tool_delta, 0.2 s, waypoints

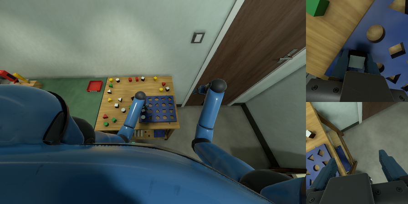R 349 607 416, 11 90 42, 97 0 -26, 94. L -86 816 381, 0 100 -1, 89 0 45, 38. Base. Camera 1636, 0 87 50, 100 0 0

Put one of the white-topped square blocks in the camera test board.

R500500500 L500500500500500500505 B500500500
